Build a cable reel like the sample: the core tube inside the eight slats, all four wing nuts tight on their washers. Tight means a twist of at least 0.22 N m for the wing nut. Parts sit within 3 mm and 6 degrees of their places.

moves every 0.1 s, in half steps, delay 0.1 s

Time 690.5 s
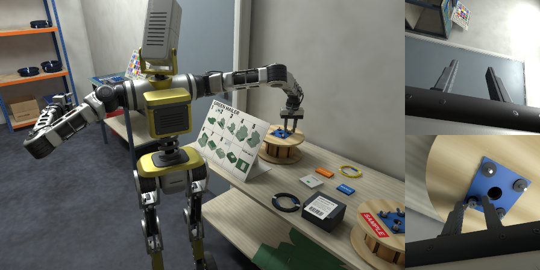C526 R613663597500600501401500512033e575572546 L330614605506500600500400500050e351614483

R499502502500594500500
R499502502500604500500
R499502502500606500500
R499502502500606500500
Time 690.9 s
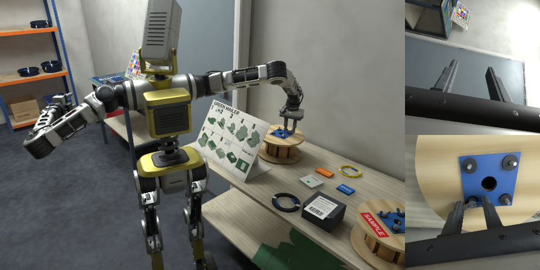C526 R613663597500600501425500566033e575569548 L330614605506500600500400500050e351614483

R499502502500606500500
R499500502500606500500
R500500500500606500500
R500500500500606500500
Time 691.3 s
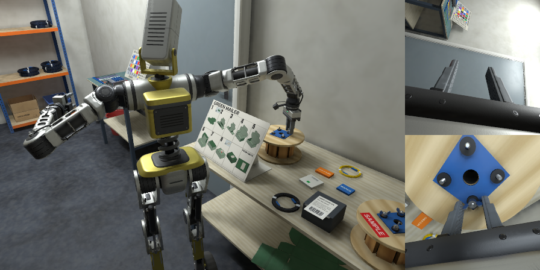C526 R613663597501600500494500600033e575565552 L330614605506500600500400500050e351614483

R500500500500606500500
R499500502500606500500
R499500502500606500500
R500500500500606500500
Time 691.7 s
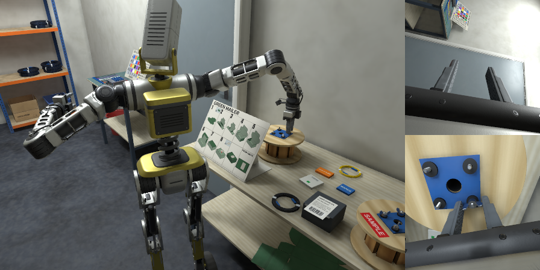C526 R613663597501600500566500575033e575561557 L330614605506500600500400500050e351614483

R500502500500606500500
R500502500500606500500e495482537
R500502500500584500500
R500502500500542500500
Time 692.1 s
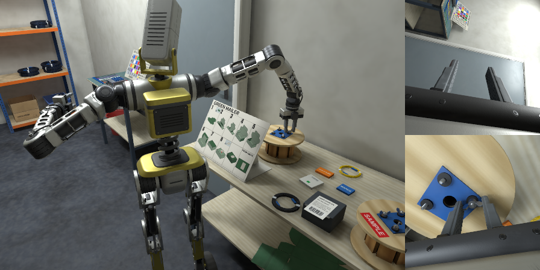C526 R613663597500600500600500506033e574557564 L330614605506500600500400500050e351614483

hold
hold
hold
R500502500500498500514
R500502500500498500510
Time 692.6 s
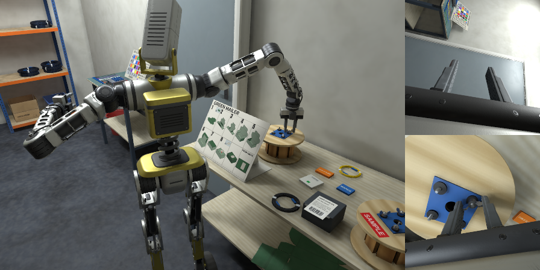C526 R613663597500600500599500487033e573556566 L330614605506500600500400500050e351614483

hold
R500500500500500500500
R500498500500476500500
R500498500500434500500
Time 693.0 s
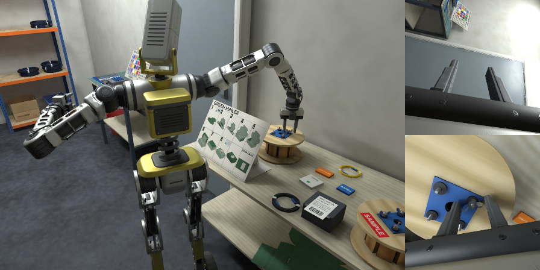C526 R612663597500600500599500488043e573556566 L330614605506500600500400500050e351614483

R500500500500406500500
R500502500500396500500
R501500498500394500500
R501500498500394500500
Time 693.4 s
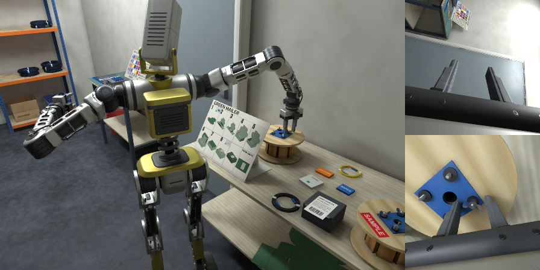C526 R612663597500600500589500546043e574559561 L330614605506500600500400500050e351614483

R500500500500394500500
R500500500500394500500
R500500500500394500500
R500500500500394500500
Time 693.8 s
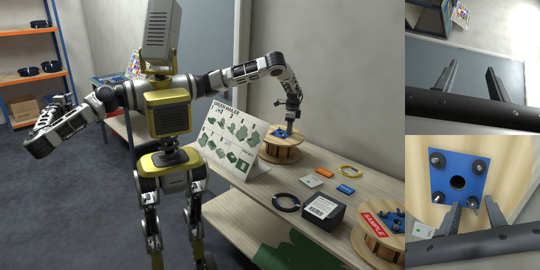C526 R612663597500600500529500596043e575563554 L330614605506500600500400500050e351614483

R500500500500394500500
R500500500500394500500
R500500500500396500500
R500500500498396499500
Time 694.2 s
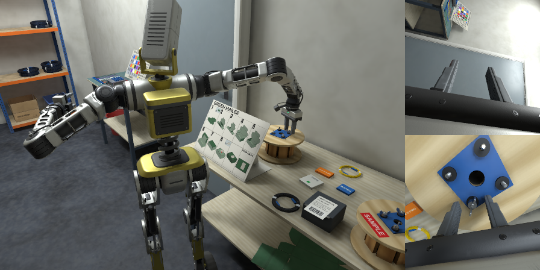C526 R612663597500600501453500588043e575568550 L330614605506500600500400500050e351614483

R500500500498394499500
R500500500500392500500
R500500500500418500500
R500500500500460500500
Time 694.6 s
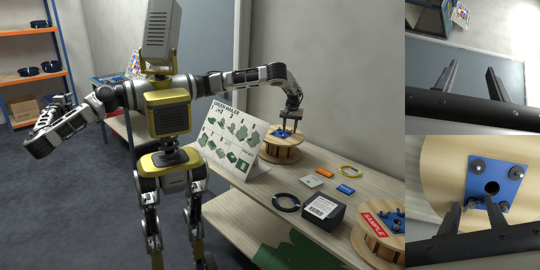C526 R612663597500600500404500529043e575571547 L330614605506500600500400500050e351614483

hold
hold
R500500500500500500460
R500500500500500500460
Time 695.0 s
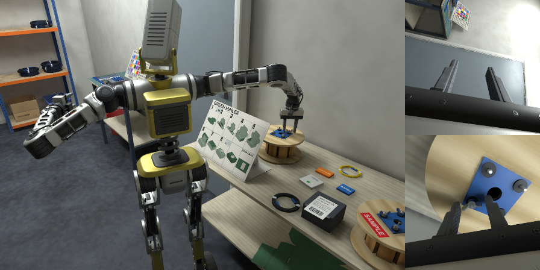C526 R612663597500600500401500512043e575572546 L330614605506500600500400500050e351614483

R500500500500500500460
R500500500500500500490
R500500500500508500490
R500500500500544500490
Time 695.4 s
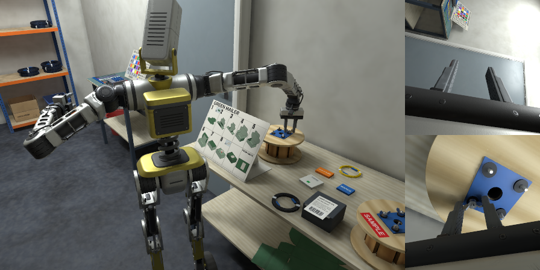C526 R613663597500600500401500512033e575572546 L330614605506500600500400500050e351614483

R500500500500584500500
R500500500500602500500
R500500500500604500500
R500500500500606500500
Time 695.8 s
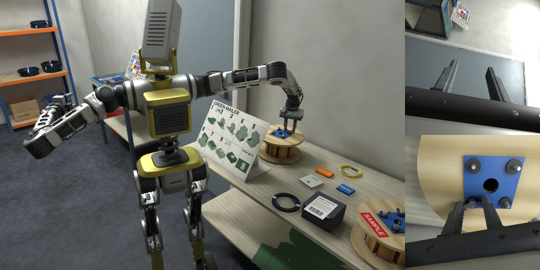C526 R613663597500600500419500559033e575570548 L330614605506500600500400500050e351614483

R500500500500606500500
R500500500500606500500
R500500500500606500500
R500500500500606500500
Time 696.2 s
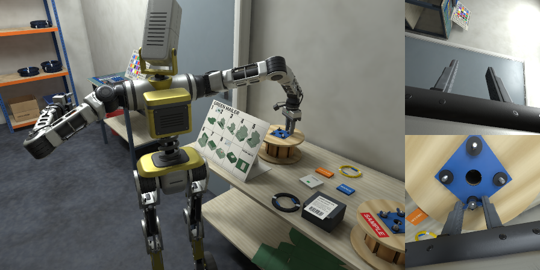C526 R612663597500600500484500599033e575566552 L330614605506500600500400500050e351614483

R500500500500606500500
R500500500500606500500
R500500500500606500500
R501500498500606500500
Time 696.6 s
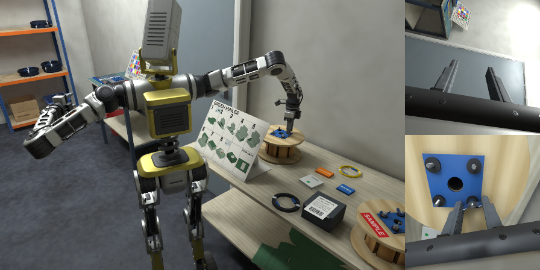C526 R612663597500600500558500581033e575562557 L330614605506500600500400500050e351614483

R501500498500606500500
R500500500500606500500
R500500500498600499500
R498500499498564499500
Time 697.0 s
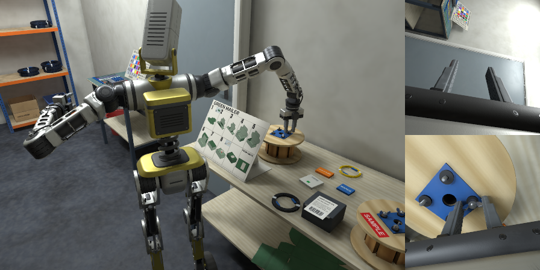C526 R612663597500600500599500516033e574558562 L330614605506500600500400500050e351614483

hold
hold
R500500500500500500500
hold
